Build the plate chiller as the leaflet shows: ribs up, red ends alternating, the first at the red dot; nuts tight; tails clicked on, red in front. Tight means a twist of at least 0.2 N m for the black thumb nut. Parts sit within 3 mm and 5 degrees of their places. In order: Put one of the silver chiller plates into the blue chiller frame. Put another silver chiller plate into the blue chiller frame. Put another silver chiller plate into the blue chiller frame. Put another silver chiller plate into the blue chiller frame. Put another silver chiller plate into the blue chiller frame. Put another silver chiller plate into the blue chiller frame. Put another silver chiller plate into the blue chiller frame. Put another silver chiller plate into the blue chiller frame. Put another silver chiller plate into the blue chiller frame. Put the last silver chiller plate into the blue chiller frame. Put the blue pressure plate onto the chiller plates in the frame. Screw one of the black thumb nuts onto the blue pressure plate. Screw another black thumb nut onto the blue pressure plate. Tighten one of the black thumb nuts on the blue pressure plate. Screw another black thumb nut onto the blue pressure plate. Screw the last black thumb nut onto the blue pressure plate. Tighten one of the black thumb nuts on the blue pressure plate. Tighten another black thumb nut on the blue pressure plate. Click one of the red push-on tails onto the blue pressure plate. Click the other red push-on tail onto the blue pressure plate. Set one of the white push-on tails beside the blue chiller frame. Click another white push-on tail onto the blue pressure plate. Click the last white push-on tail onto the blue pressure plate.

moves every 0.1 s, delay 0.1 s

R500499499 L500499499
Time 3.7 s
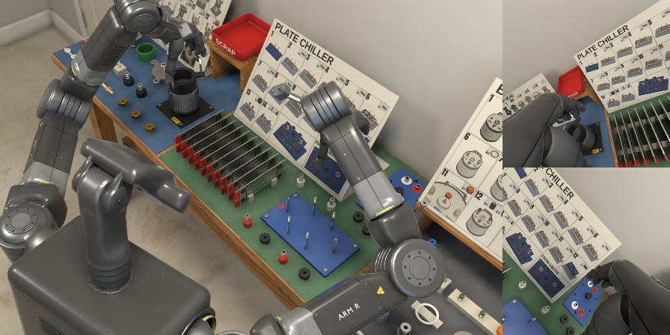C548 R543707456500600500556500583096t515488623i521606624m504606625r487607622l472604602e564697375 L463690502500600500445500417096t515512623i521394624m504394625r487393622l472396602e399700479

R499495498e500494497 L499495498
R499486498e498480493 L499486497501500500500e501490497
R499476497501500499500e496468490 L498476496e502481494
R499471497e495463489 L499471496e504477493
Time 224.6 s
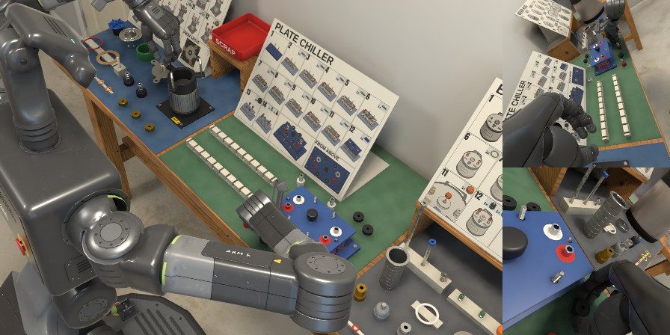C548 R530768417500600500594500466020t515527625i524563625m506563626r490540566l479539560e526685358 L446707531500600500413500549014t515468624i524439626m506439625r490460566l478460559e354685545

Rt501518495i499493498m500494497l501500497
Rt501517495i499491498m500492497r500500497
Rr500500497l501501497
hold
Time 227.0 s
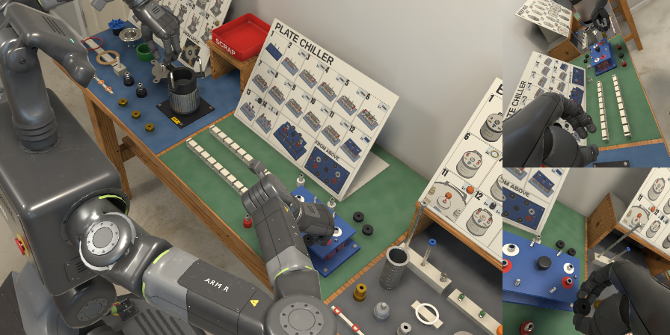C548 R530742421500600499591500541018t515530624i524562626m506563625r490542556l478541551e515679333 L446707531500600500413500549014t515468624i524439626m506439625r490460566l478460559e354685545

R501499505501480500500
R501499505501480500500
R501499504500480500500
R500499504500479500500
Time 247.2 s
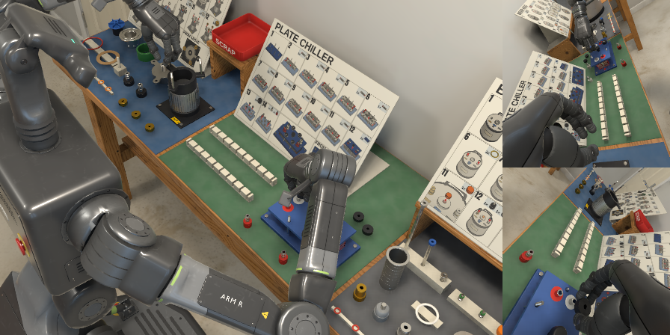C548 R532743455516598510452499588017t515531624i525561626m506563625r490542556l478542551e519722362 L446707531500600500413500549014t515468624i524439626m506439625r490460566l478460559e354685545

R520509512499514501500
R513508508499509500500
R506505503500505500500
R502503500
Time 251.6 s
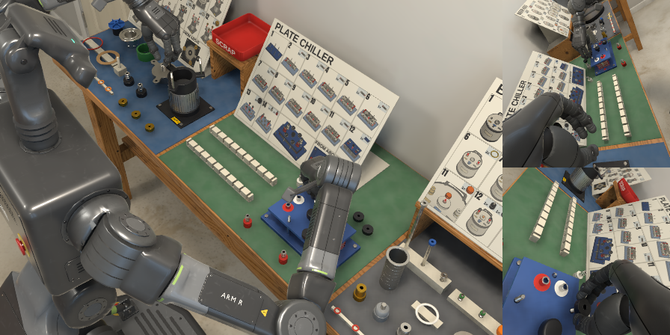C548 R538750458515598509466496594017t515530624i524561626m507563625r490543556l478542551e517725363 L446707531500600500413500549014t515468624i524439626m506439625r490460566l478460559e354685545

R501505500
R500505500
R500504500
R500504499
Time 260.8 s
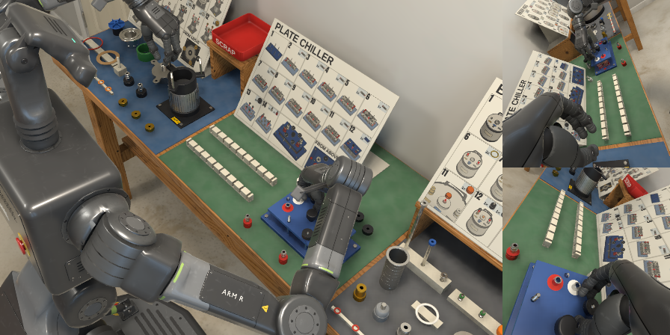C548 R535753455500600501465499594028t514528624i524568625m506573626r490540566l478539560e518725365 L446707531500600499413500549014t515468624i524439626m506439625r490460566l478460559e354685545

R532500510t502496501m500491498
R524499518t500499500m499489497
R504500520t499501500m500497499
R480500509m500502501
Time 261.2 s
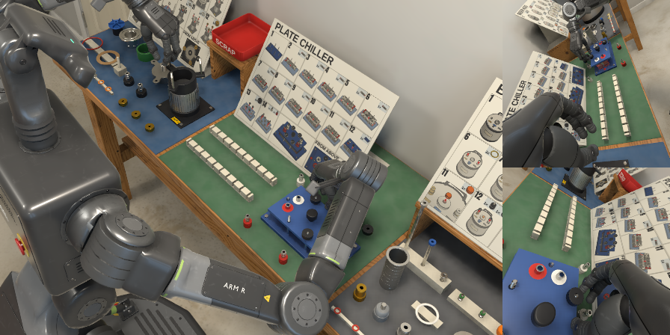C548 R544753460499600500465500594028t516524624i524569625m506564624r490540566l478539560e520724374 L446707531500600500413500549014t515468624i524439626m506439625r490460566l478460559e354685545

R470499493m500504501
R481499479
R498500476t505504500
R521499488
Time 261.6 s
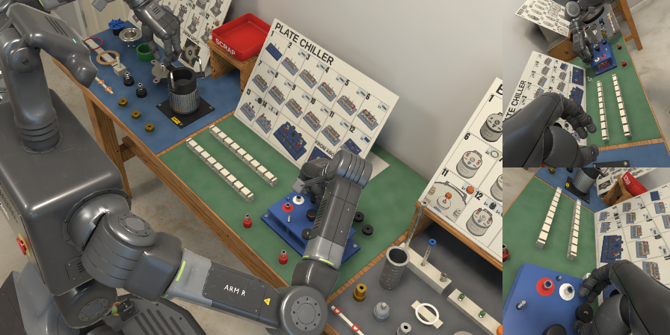C548 R536754457500600500465500594029t514524624i524568625m506568625r490540566l478539560e518725366 L446707531500600500413500549014t515468624i524439626m506439625r490460566l478460559e354685545

R532500505t501501500
R524501518m500492499
R504501522t499500500i498493499
R479499511m501500500
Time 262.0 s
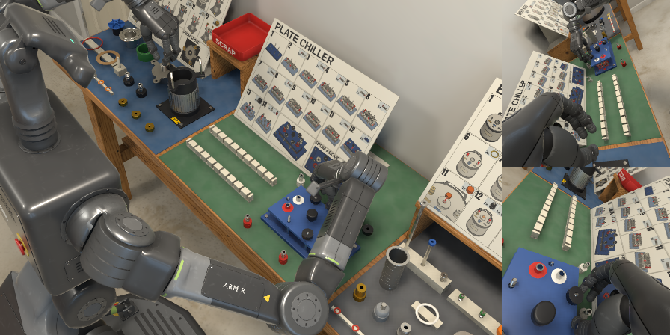C548 R544754460499600500465500594028t516526624i524569625m506568625r490540566l478539560e520724374 L446707531500600500413500549014t515468624i524439626m506439625r490460566l478460559e354685545

R468497494m500501500
R479498480
R497499477t506504500
R521499489t504503500
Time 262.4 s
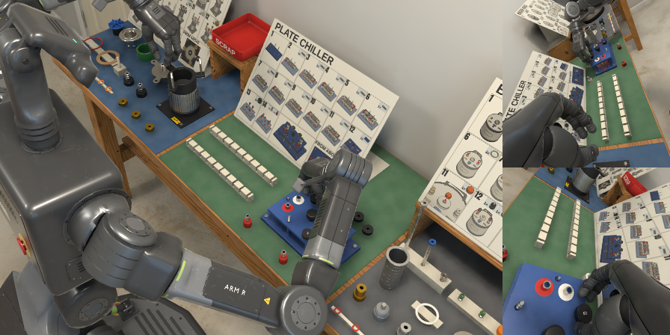C548 R536753457500600500465500594029t513524624i523568625m506568625r490540566l478539560e518726367 L446707531500600500413500549014t515468624i524439626m506439625r490460566l478460559e354685545

R532500506t501501500
R524500518i500499500m500494499
R504500521i499494499
R479500509
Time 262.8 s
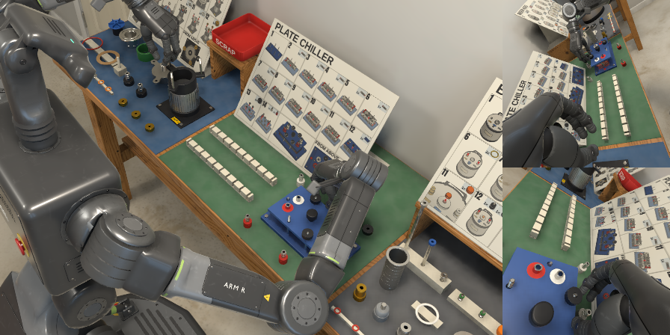C548 R544754461499600500465500594028t515525624i524569625m506568625r490540566l478539560e520724375 L446707531500600500413500549014t515468624i524439626m506439625r490460566l478460559e354685545

R467499494i500499500e496504483
R480499485i500501500
R497499488t507504500i500501500m500501500
R508499495t505505499
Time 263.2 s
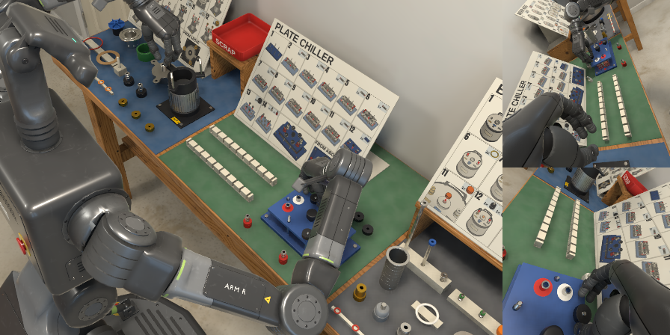C548 R536754459500600500465500594030t513523625i524568625m507568625r490540566l478539560e519725369 L446707531500600500413500549014t515468624i524439626m506439625r490460566l478460559e354685544

R509500500500497500500t501502500
R506500501500480500500
R502499499500461500500t499499500
R499498499500450500500
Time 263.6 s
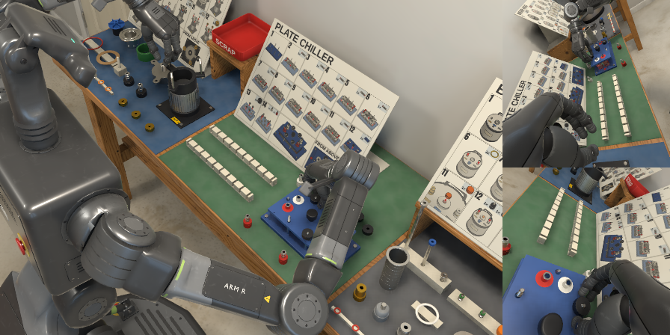C548 R539754459500600500449500586028t516526625i524568625m507569625r490540566l478539560e520723376 L446707531500600500413500549014t515468624i524439626m506439625r490460566l478460559e354685545

R499498499500452500500
R499498500500469500500
hold
hold
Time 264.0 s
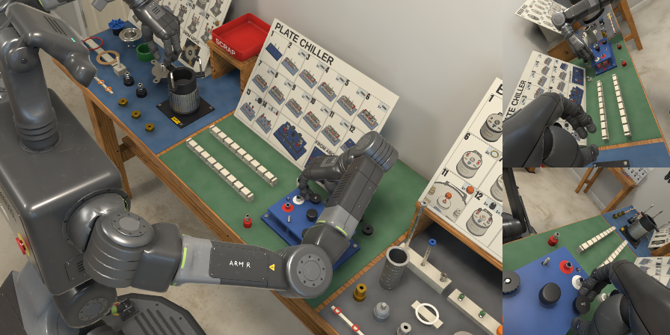C548 R539754459500600500411500547029t515525624i524568625m507569625r490540566l478539560e522718388 L446707531500600499413500549014t515468624i524439626m506439625r490460566l478460559e354685545

hold
R500499498500500500500
hold
Rt500505500i500496500m500495500
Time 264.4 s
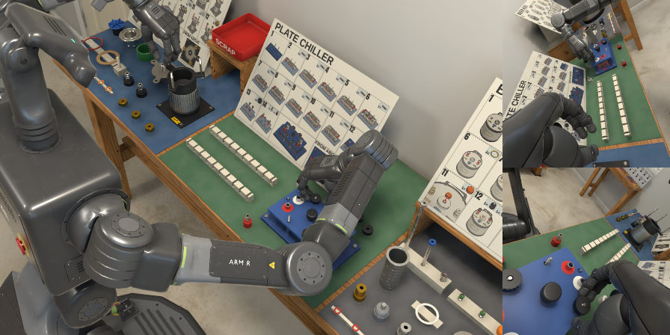C548 R539754459500600500411500546029t515525624i524568625m507569625r490540566l478539560e522718388 L446707531500600500413500549014t515468624i524439626m506439625r490460566l478460559e354685545

R498499500
R497498500i500496500m500494500
Rt500504500i500501500m500494500
Rt500499500m500494500
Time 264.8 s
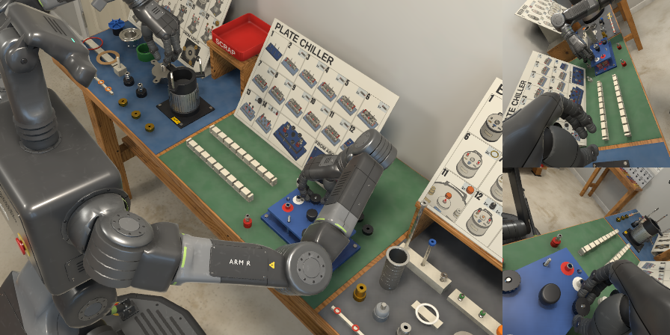C548 R538754459500600500411500546021t515528625i524565625m507562626r490540566l478539560e522718388 L446707531500600500413500549014t515468624i524439626m506439625r490460566l478460559e354685545

Rm500494500
Rt501512497i499493499m499495497r500500499l501500499
Rt502525492i498487497m499491495r500500497l501500497
Rt502522493i499489497m499492495
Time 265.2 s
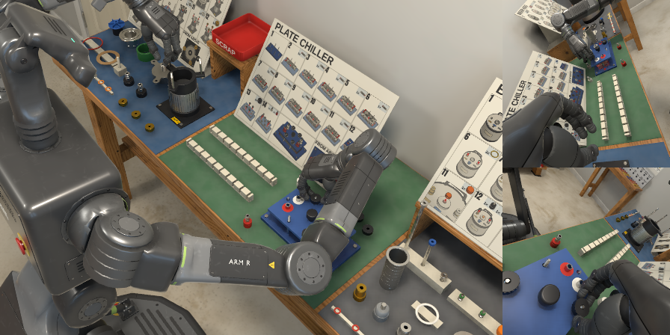C548 R538754459500600500411500546018t515529624i523563625m506560625r490540565l479539559e522718388 L446707531500600500413500549014t515468624i524439626m506439625r490460566l478460559e354685545

Rt502517495i499494498m500494497r500500497
R499499499500502500500t502519494i499492498m500492496r500500497l501500498
R499499499500506500500t503522492i499491497m500490495l501500498
R499499499500509500500r500500497l500500498
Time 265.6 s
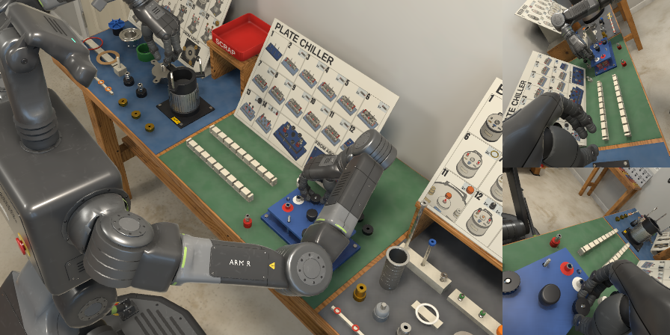C548 R538754459500600500413500549017t514530624i524563625m507560625r490540561l479539556e521719387 L446707531500600500413500549014t515468624i524439626m506439625r490460566l478460559e354685545

R499499499500511500500t503526490i498489496m499489494r500501497l500500498
R499498499500513500500t504528489i498488496m499487494l500500498
R499498499500515500500t505531487i498487495m499486493r500501497l500501498
R499498499501517500500l500501498
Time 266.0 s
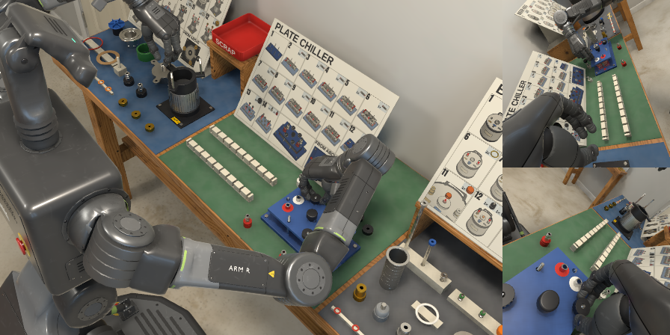C548 R538754459499600499424500564016t513530624i524562625m507560625r490541558l479540553e521721382 L446707531500600500413500549014t515468624i524439626m506439625r490460566l478460559e354685545

R499498499501517500500r500501498
R499498499500517499500t506531487l500501499
R499498499500519499500
R499498499500520500500t507531487r500501499l500501499
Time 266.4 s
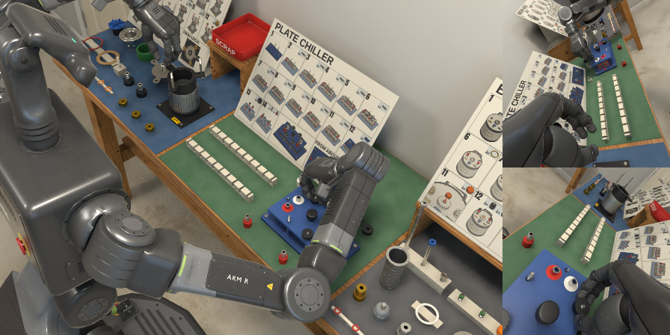C548 R539754459500600500442500582016t513530624i524562624m507560625r490541557l478541552e520723376 L446707531500600500413500549014t515468624i524439626m506439625r490460566l478460559e354685545

R499498499500520500500
R499498499500520500500e498502483
R499498499501520500500
R499498499501520500500
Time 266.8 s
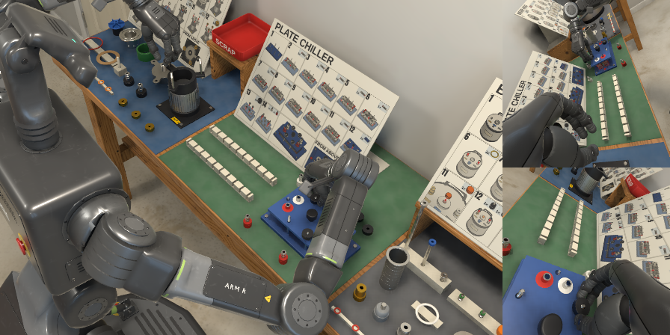C548 R539754459500600500468500595016t513530624i524562624m507560625r490542556l478542551e519725369 L446707531500600500413500549014t515468624i524439626m506439625r490460566l478460559e354685545

R499498499500521500500
R498498499500521500500t508531487m498485493r499501500
R498498499500520500500
R498498499500520500500
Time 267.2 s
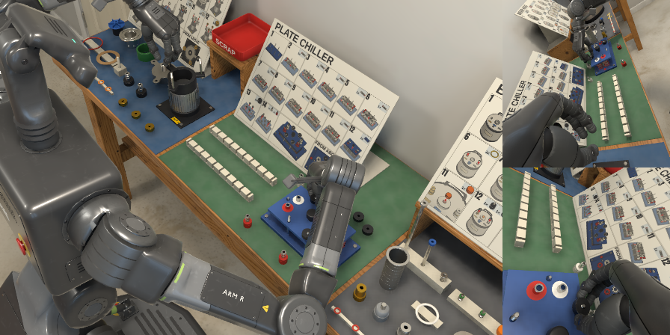C548 R539754458500600500496500600016t514531624i524563625m507560625r490543556l478542551e517726364 L446707531500600500413500549014t515468624i524439626m506439625r490460566l478460559e354685545

R498498499500520500500
R498498499500520500500
R498498500500521500500
R498498500500520500500i497486495
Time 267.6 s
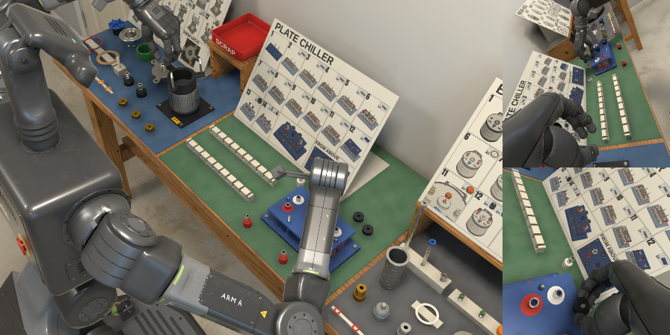C548 R539754458500600500525500597016t515531624i525563625m506560625r490543556l478542551e516727362 L446707531500600500413500549014t515468624i524439626m506439625r490460566l478460559e354685545

R498498500500520499500
R498498500500520499500
R498498500500521500500
R499498500500521500500
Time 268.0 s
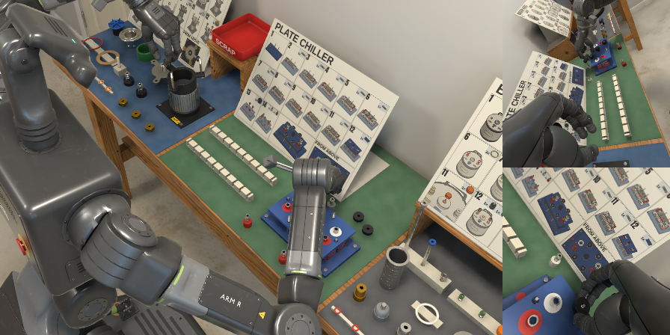C548 R539754458500600500552500586016t515531624i524563625m506560625r490543556l478542551e515729363 L446707531500600500413500549014t515468624i524439626m506439625r490460566l478460559e354685545

R499498500500520500500
R499498500500516500500
hold
hold
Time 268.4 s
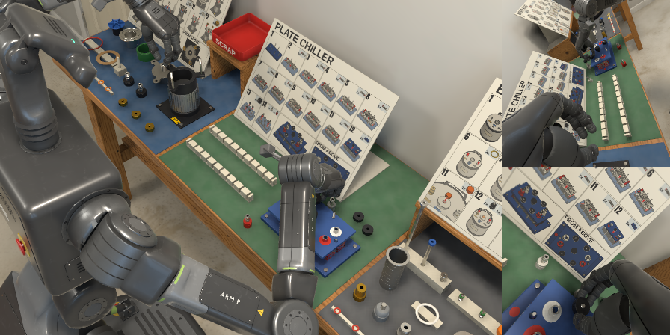C548 R539754458500600500569500573016t515531624i524563625m506560625r490543556l478542551e514731366 L446707531500600500413500549014t515468624i524439626m506439625r490460566l478460559e354685545

hold
Rt503516495i498492498m500493497
Rt499500500i500499500m500499500
Rt500499500i500501500m500501500
Rt500499500i500502500m500501500
R499499500t501499500i500502500m500502500
Rt501498500i500503500m500503500
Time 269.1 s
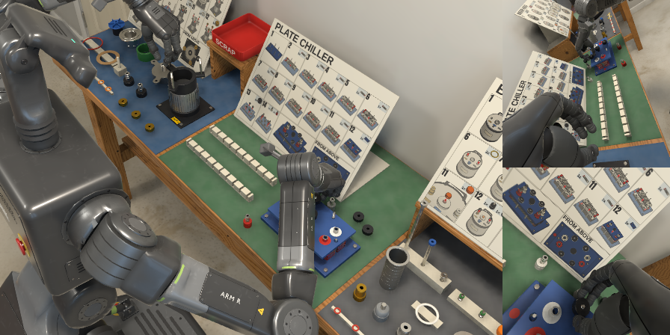C548 R538753458500600500569500573021t515528624i524565625m506562625r490543556l478542551e515731366 L446707531500600500413500549014t515468624i524439626m506439625r490460566l478460559e354685545

Rt501495499i500505500m500508499r500499504l500499503
Ri500504500m500508499
Rt500497500i500502500m500505500r500498507l501498506
Rl501499503
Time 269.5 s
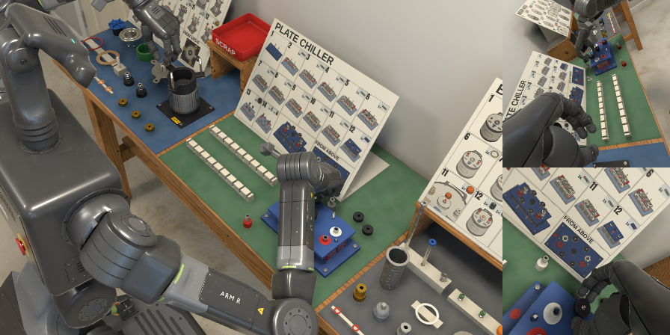C548 R538753458500600500569500573031t516523624i524570625m506570625r490542559l478541554e515731366 L446707531500600500413500549014t515468624i524439626m506439625r490460566l478460559e354685545

Rt500501501r500501503l500500503
Rr500500502l500500502
Rr500500502
Rr500499503
R500499499500489500500r500500501l501500501
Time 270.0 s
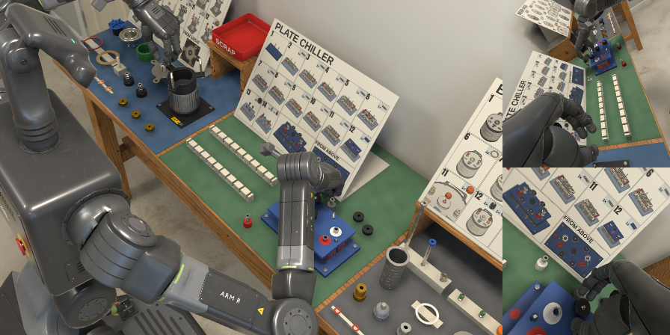C548 R538753458500600500569500573031t516524625i524570625m506570625r490541565l478540558e515731366 L446707531500600500413500549014t515468624i524439626m506439625r490460566l478460559e354685545

R499500499500470500500r500499501
R500499498500455500500
R501499498501449500500l500499501
R501498499501448500500
